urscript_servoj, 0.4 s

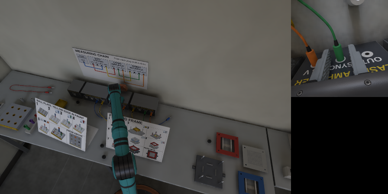R joints -10 17 84 0 79 27, 816 136 56, 0 0 -100, 29 96 0, 34. Base. Camera 63 -48 1268, 57 -3 -82, -3 -100 1
servoj([-0.1781, 0.2962, 1.4686, 0.0012, 1.3747, 0.4708])
rq_move(175)
set_base([0.000, 0.000, 0.0000])

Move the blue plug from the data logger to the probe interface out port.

servoj([-0.1795, 0.2858, 1.4506, 0.0005, 1.3958, 0.4715])
